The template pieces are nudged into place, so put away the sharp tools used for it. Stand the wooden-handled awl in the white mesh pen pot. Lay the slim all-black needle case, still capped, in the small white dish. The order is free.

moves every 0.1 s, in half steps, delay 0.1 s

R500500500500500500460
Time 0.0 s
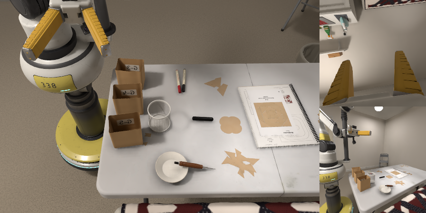C553 R455579340511507401599505512111e376517458

R504508498504502495460
R510520498512506489460
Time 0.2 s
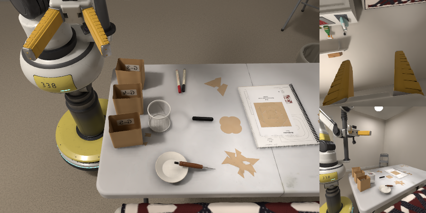C553 R456579340511508401599503511111e377516457

R519530495518510484500
R524536494524512478500
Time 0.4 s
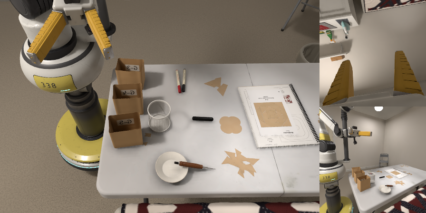C553 R458583339508514401600497508097e380515454

R526540493525512476460
R526542493528512476469
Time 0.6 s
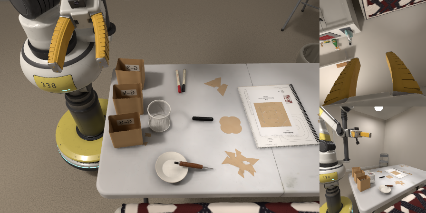C553 R460586339506520402599489504063e382515453

R525542495528512476500
R525542495528514476500
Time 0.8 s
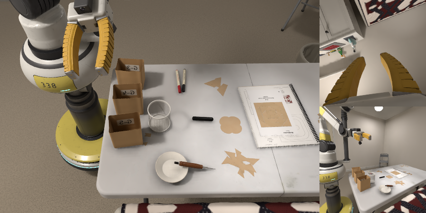C553 R463592338503531405598478496042e387514449

R528542495528512476500
R526542493528512476500
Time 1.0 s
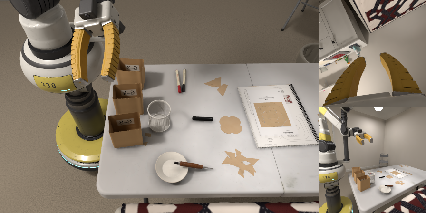C553 R465595338501538408596472490042e389514448

R525540495526512475500
R527540496526512475500
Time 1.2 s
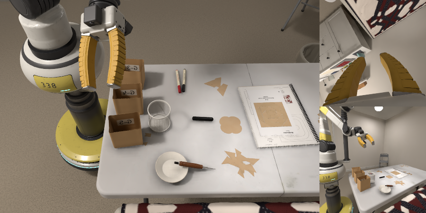C553 R469601337501549413591463481042e393513445

R527542496529512475500
R525542495528512476500
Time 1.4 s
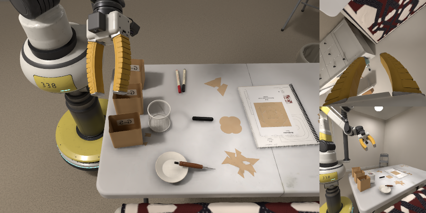C553 R472606336502558418586457472042e396513443

R526542493526512475500
R528542495526514475500
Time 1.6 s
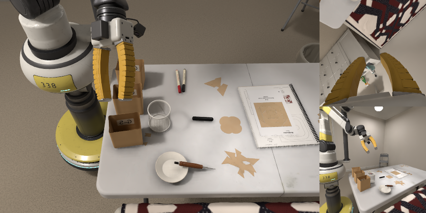C553 R474609336503563423582454466042e398513442

R527542496528512476500
R527544496528512476500
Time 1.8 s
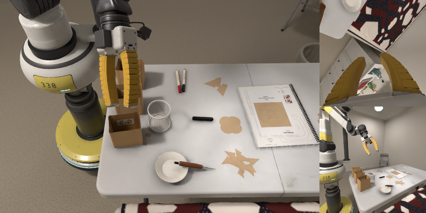C553 R477614335506570429575450457042e401513439

R526546493526512475500
R528546495526512475500
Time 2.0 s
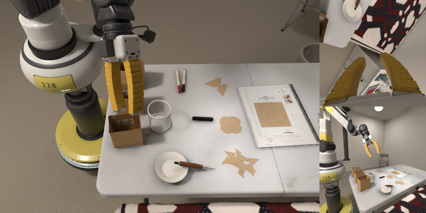C553 R481620335510577437567448446042e406514435

R528546495527512473500
R528546495529512475500
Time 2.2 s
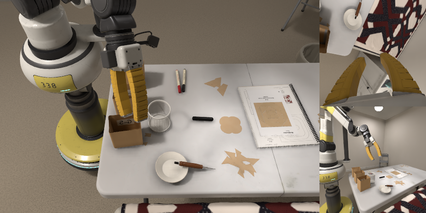C553 R484625334515582445559448438042e409515431

R529548496528512476500
R529548496526512475500
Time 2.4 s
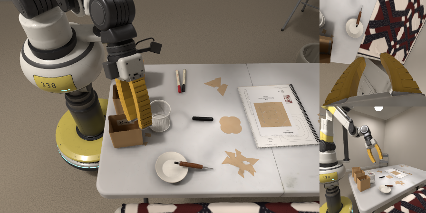C553 R486629334519585451553449432042e411515429

R529548496526512475500
R528550495526512475500
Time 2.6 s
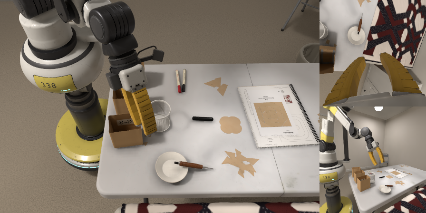C553 R491636333526588460542452423042e416517422

R528552495526512475500
R528552495528514476500
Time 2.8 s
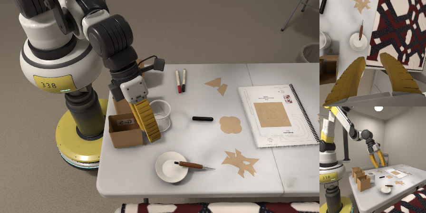C553 R493640333531589466536455418042e417518419

R528552495528512476500
R531552494526512475500
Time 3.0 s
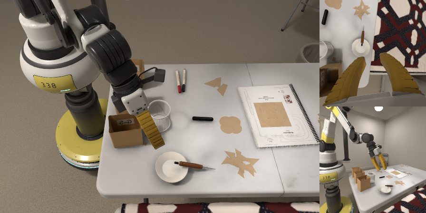C553 R497648332539588475526463411042e422523410

R529554493526512475500
R531556494526512475500
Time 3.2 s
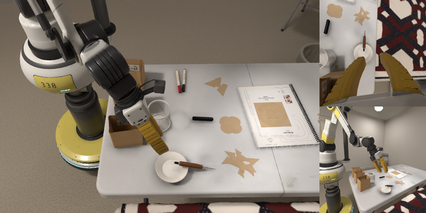C553 R499652332545587479520467408042e424524407

R531558494528512476500
R531558494528512476500
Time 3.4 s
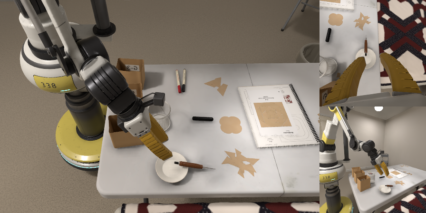C553 R504660331554583487511478403042e429532396

R529558493526512475500
R529558493526512475500
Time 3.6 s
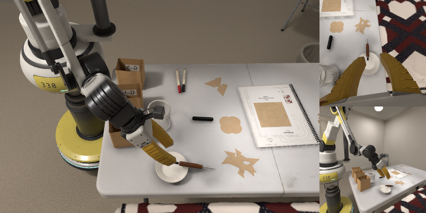C553 R506665330559580491506484401042e431535393

R525550495522510479500
R519540495517508486500
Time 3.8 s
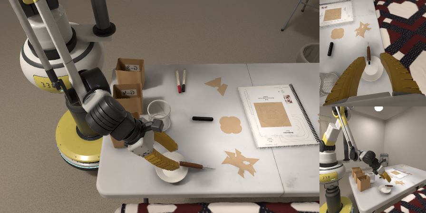C553 R510672330567574496500495400042e435545383

R511522499510504490500
R504508498505502497500
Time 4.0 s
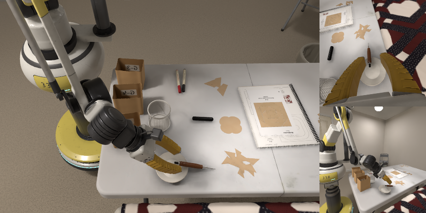C553 R511675329569572498498499400042e435548381

hold
R500500500
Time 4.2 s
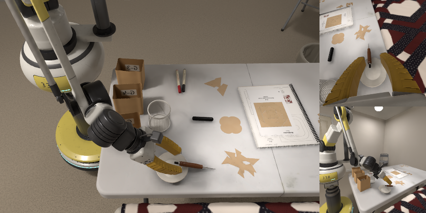C553 R512675329570572498497500400042e436549380

hold
R503504505
R511512515
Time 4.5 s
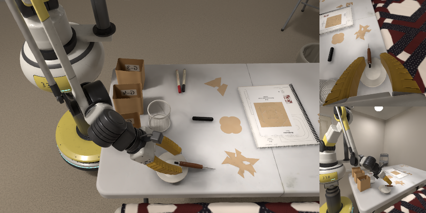C553 R512676330570572499497500400042e436549380

R520526519
R526540519
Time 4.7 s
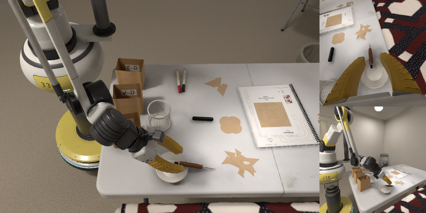C553 R513677331570572498497500400042e437550380

R525548513500498500500
R521546507
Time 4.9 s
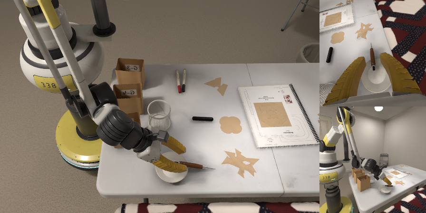C553 R516682333570572498497500400042e440553379

R514536502
R510526500499500502466
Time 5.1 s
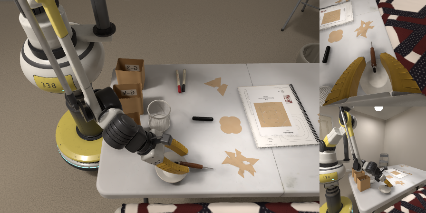C553 R518687334570571499498500400042e443558377

R506518499
R503508500
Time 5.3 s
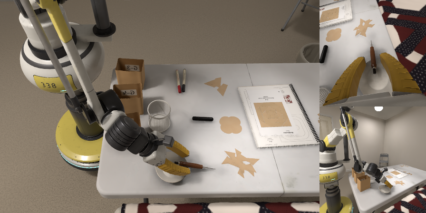C553 R519690334570572498498500400042e444561376

hold
R500500500
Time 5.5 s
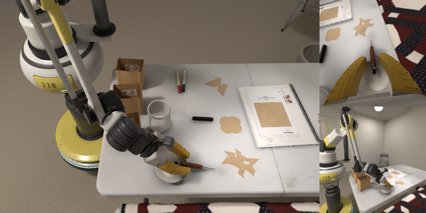C553 R519690334570572498498500400023e445561376

hold
hold
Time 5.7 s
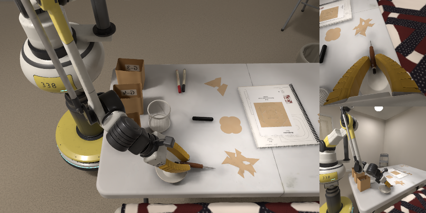C553 R519690334570572498498500400014e445561376

hold
hold
R497486500500500500492
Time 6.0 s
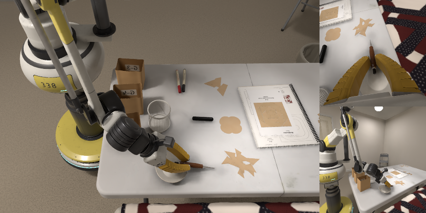C553 R519690334570572498498500400014e445561376

R496468502
R492448506500500503500
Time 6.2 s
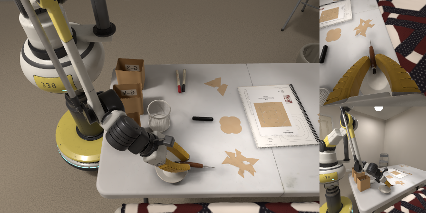C553 R519688334569572499498500400014e444560376

R488434511502500507500
R482422522501500514497
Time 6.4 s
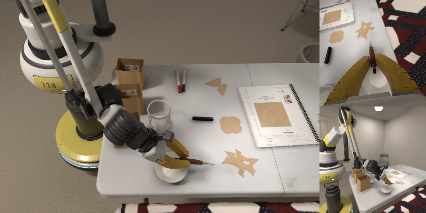C553 R518682334568573499498500400013e442555379

R475418534501500521500
R469422547500500528500
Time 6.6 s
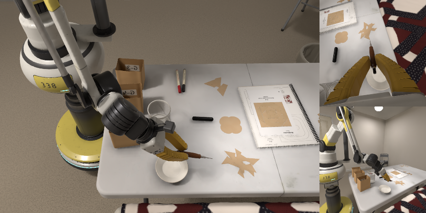C553 R516673337563578499498501400012e439547384

R462430555500500531500
R458436564500500531500
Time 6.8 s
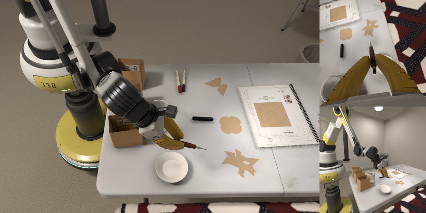C553 R512665342554584499498500400013e436537393

R451444568502500533500
R448454572500500534500
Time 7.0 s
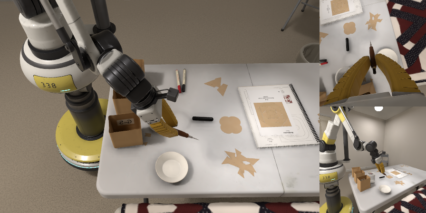C553 R505656352540592499498500400013e429526407

R448462572500500534500
R446468575502500535500
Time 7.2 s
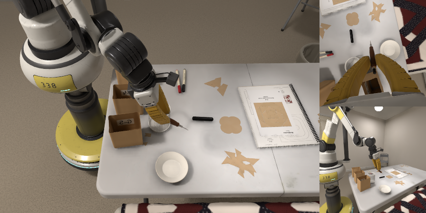C553 R501653357531595499498500400013e427524411

R446472575502500535500
R450478570502500533500
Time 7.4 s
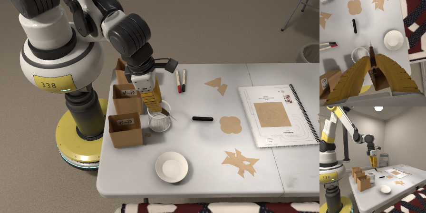C553 R495649365519598499498499400013e423520418

R454482565503500528500
R465490549503500521500
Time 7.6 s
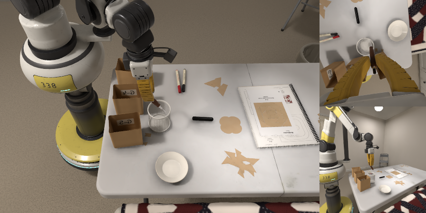C553 R489647373508600499498499400013e420518424

R477494531503500515500
R491498514
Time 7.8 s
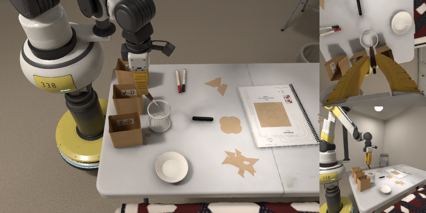C553 R485646377501600499498499400013e418517427

R498500506
hold
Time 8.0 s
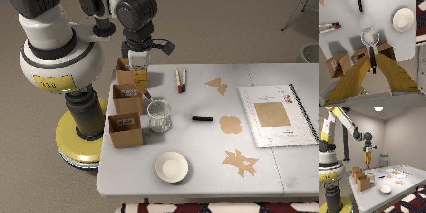C553 R484646379498600500498500400013e418517427

hold
R506516499
R511534499
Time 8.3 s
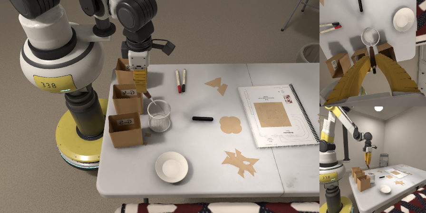C553 R484646379498600500498500400013e418517427

R517556498
R520568498
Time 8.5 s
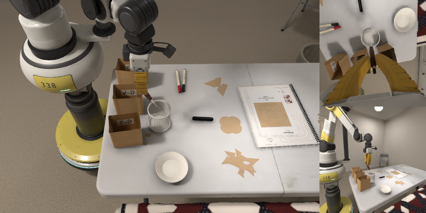C553 R486650379499600500498500400013e421518425

R520574498
R520574498
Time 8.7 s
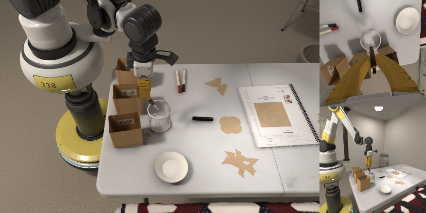C553 R488659379499600500498500400013e431523419

R517560498
R513544500
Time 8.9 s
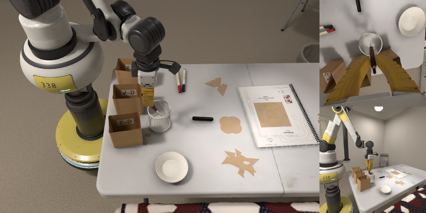C553 R490667378499600500498500400013e438527415

R509532502
R507526501500500500525
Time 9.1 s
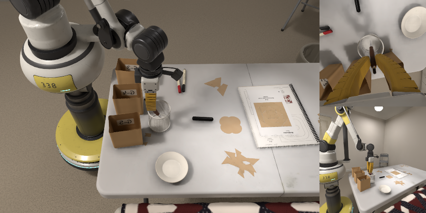C553 R491671378498600500498500400013e441529413

R504514498
hold
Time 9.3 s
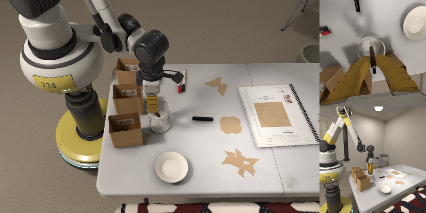C553 R492673378498600500498500400013e442530413

hold
hold
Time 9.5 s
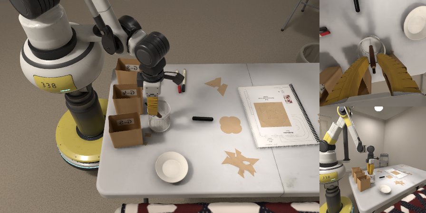C553 R492674378498600500498500400036e442531412

hold
hold
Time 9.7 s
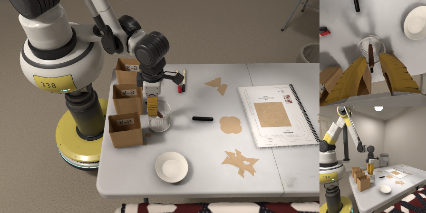C553 R492674378498600500498500400036e442531412

hold
R500484500
R504466501501500498506
